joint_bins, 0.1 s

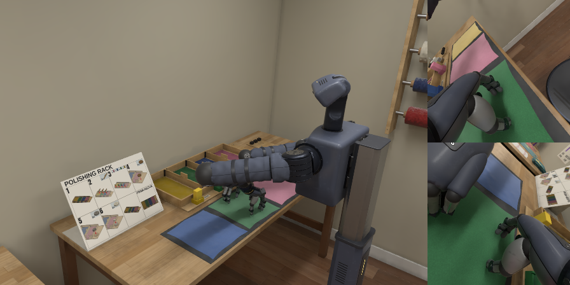R joints 54 25 -73 82 81 -56 -42, 509 -2 18, 0 0 -100, 5 100 0, 55, tips 15 12 124, 23 82 125, 6 82 125, -10 40 66, -22 39 60. L joints 77 33 -116 113 72 -29 -10, 354 7 19, 0 0 -100, 6 100 0, 54, tips 15 -12 124, 24 -81 126, 6 -82 125, -10 -40 66, -21 -39 60. Torso joints 728. Base. Camera -489 1371 1009, 59 -71 -38, -76 -65 4

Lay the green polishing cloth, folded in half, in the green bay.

128 128 128 127 128 128 127 146 128 128 128 128 128 128 128 128 128 128 128 128 128 128 128 128 128 128 127 128 128 128 145 128 128 128 128 128 128 128 128 128 128 128 128 128 128 128 128 128 128 128
